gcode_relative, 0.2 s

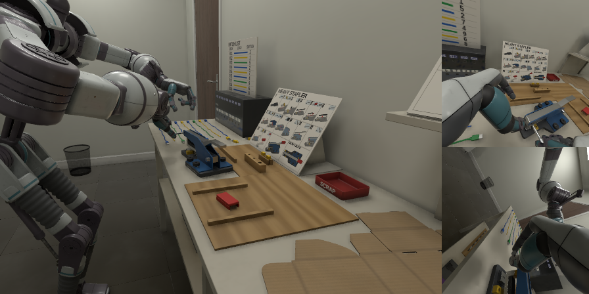R 490 -23 104, 46 39 -80, -32 91 26, 1, tips 22 43 153, 24 74 155, 9 55 79. L 545 83 191, 11 -69 -71, -99 -16 0, 34, tips 21 -20 153, 21 -95 154, 9 -55 93. Camera 534 -1143 385, 14 95 -30, 99 -14 0

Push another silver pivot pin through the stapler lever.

T1 G91 G1 X1.8 Y0.7 Z-0.5 A0.0 B0.0 C0.0 S0.0
T2 G91 G1 X0.0 Y0.0 Z0.0 A0.0 B0.0 C0.0 S34.5
